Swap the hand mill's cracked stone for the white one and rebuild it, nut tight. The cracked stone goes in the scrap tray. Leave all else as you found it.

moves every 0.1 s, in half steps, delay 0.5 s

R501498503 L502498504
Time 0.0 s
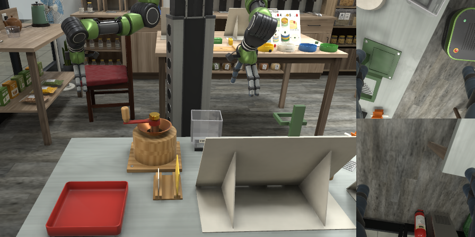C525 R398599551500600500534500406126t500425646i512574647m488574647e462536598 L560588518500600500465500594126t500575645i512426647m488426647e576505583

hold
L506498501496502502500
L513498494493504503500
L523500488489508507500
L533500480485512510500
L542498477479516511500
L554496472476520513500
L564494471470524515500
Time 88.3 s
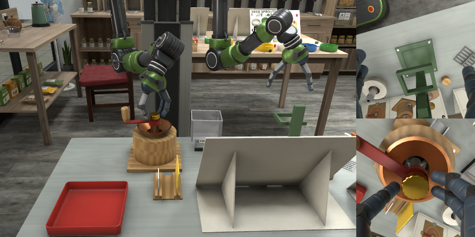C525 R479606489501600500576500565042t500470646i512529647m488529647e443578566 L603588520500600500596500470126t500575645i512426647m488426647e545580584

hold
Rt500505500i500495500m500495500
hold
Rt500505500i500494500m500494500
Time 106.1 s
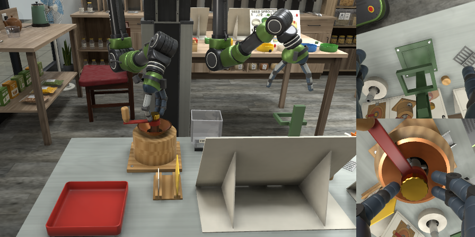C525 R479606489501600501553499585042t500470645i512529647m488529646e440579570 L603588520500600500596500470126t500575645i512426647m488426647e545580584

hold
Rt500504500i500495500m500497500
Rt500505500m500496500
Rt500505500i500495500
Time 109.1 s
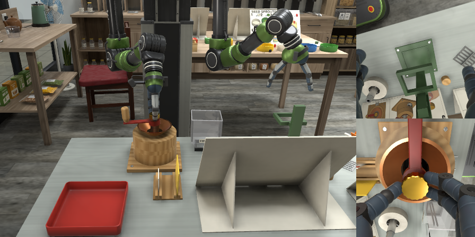C525 R479606489500600500484500599026t500476645i512519646m488519646e435580576 L603588520500600500596500470126t500575645i512426647m488426647e545580584

hold
R497496501
Rt500510497i500490497m500491497
R497498501t500503499i500497499m500497499
Rt500499500i500501500m500501500
Rt500498500i500502500m500502500
Rt500497500i500503500m500503500
Rt500496500i500504500m500504500
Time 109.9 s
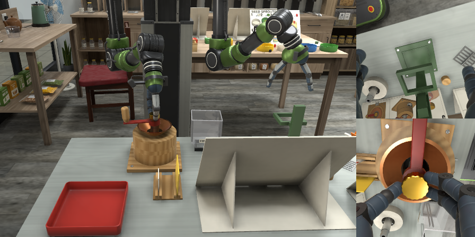C525 R479605489500600500479500598027t500475645i512520647m488519646e435580577 L603588520500600500596500470126t500575645i512426647m488426647e545580584

Rt500495500i500508500m500508500
Rt500498501i500506500
Rm500505500
hold
R499498502500504500500
R499498502500522500500
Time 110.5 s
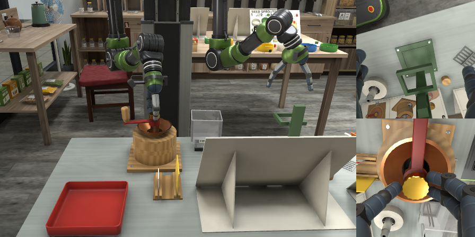C525 R479605489500600500479500598035t500471645i512524647m488523647e435580577 L603588520500600500596500470126t500575645i512426647m488426647e545580584

R501498503500548500500
R500500504501580498500
R501500503500606500500
R499500502500622500500
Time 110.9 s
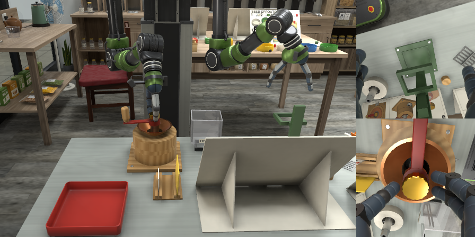C525 R479605489500600500479500598042t500470646i512529647m488529647e435580577 L603588520500600500596500470126t500575645i512426647m488426647e545580584

R500498500499626502500
R500498500499610502500
R500498500499588502500
R499498502500554500500
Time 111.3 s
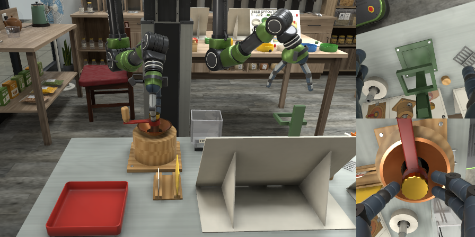C525 R479605489501600500510499600042t500470646i512529647m488529647e436580575 L603588520500600500596500470126t500575645i512426647m488426647e545580584

hold
hold
R497498501502502501500
hold
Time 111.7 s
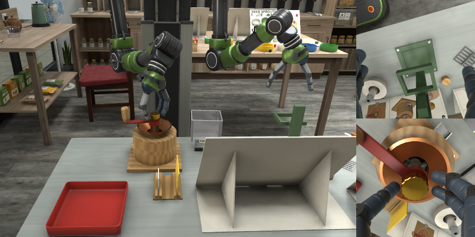C525 R479606489501600500571500571042t500470646i512529647m488529647e442579568 L603588520500600500596500470126t500575645i512426647m488426647e545580584

Rt500505500i500495500m500496500
R499500502t500506500m500495500
Rt500506500i500495500m500495500
Rt500506500i500495500m500495500
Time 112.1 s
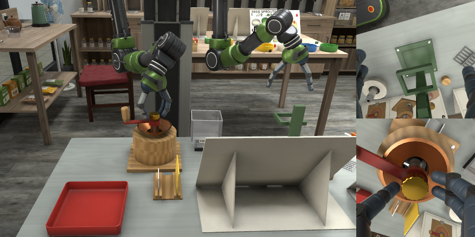C525 R479605489501600500582500557042t500470646i512529647m488529647e444578565 L603588520500600500596500470126t500575645i512426647m488426647e545580584

Rt500501500i500495500m500495500
Ri500495500m500495500
Ri500494500m500495500
Rt500505498i500498499m500498499
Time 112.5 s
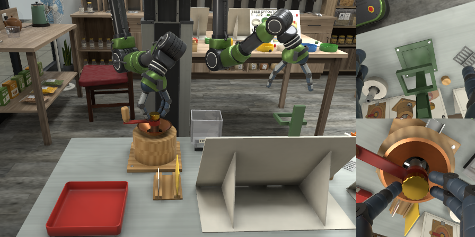C525 R479605489500600500582500557035t500474646i512525647m488526647e445578564 L603588520500600500596500470126t500575645i512426647m488426647e545580584

Rt500512496i500494498m500495498
Rt500517494i500491496m500491497
R498498503498498499500t500518494i500489496m500490497
R500498504498488499500
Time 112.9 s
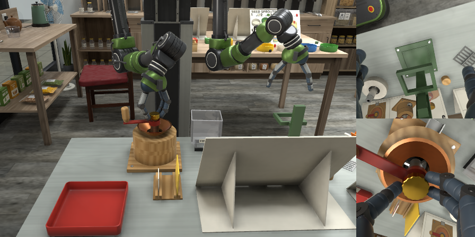C525 R479605489500600500582500557030t500474646i512521647m488521647e445578564 L603588520500600500596500470126t500575645i512426647m488426647e545580584

R500498504500476500500t500516495m500489497
R501498503500460500500
R501498503500446500500
R501498503500436500500
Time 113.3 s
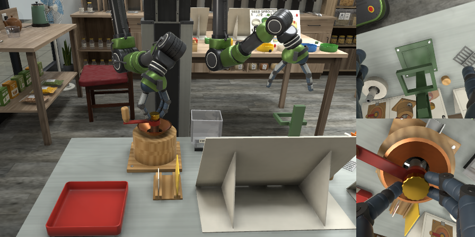C525 R479605489500600500582500557027t500476645i512520646m488521646e445578565 L603588520500600500596500470126t500575645i512426647m488426647e545580584

R501498503500432500500
R499498502498430499500
R498498503498428499500
R498498503498428499500
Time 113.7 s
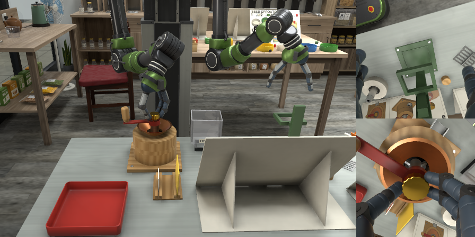C525 R479606489500600500572500569027t500477645i512520646m488520646e443578566 L603588520500600500596500470126t500575645i512426647m488426647e545580584

R499498502498428499500
R500498504498434499500
R500498504498440499500
R500498504498450499500
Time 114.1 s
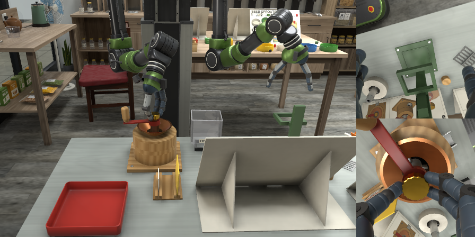C525 R479605489500600501540499592026t500477645i512520646m488520646e440579571 L603588520500600500596500470126t500575645i512426647m488426647e545580584

R498498503498460499500
R498496503500476500500
R498494503500488500500
hold
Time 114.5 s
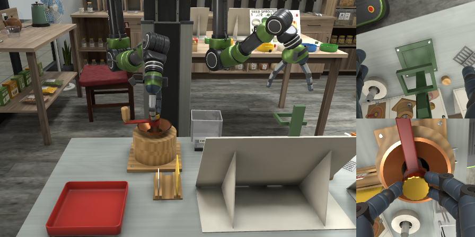C525 R479605489500600501501499600026t500476645i512520646m488520646e436580575 L603588520500600500596500470126t500575645i512426647m488426647e545580584

hold
hold
hold
hold
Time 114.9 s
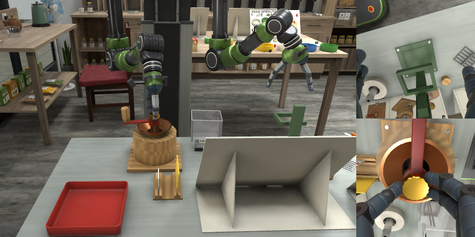C525 R479605489500600500480500598026t500476645i512520646m488520646e435580577 L603588520500600500596500470126t500575645i512426647m488426647e545580584

R498496503
R498498503t500512496i500492497m500492497
Rt500504499i500497499m500497499
Rt500499500i500501500m500501500
Rt500498500i500502500m500502500
Rt500497500i500504500m500504500
Rt500497500i500505500m500505500
Rt500495500i500507500m500507500
Rt500497500
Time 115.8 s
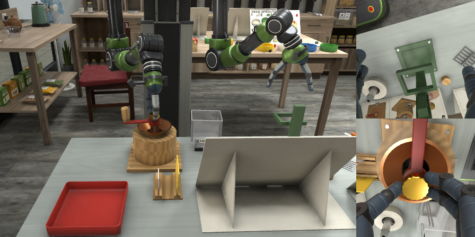C525 R479605489500600500479500598028t500475645i512520646m488520646e435580577 L603588520500600500596500470126t500575645i512426647m488426647e545580584

Rt500499500
hold
R499500502500504500500i500501500
R499500502500522500500
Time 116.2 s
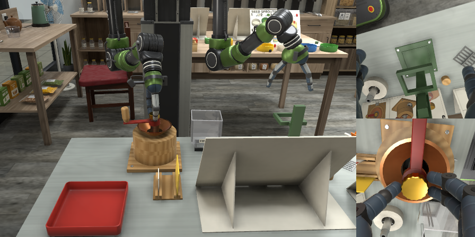C525 R479605489500600500479500598036t500472646i512524646m488524647e435580577 L603588520500600500596500470126t500575645i512426647m488426647e545580584

R499500502500548500500
R502498501500580500500
R502498501500606500500
R502498501500622500500
R500498500499626502500
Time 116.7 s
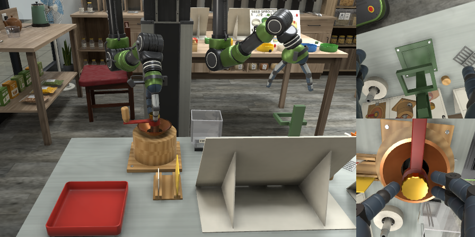C525 R479605489500600500479500598042t500470646i512529646m488529647e435580577 L603588520500600500596500470126t500575645i512426647m488426647e545580584

R500498500499610502500
R499498502499588502500
R499498502499554502500
hold
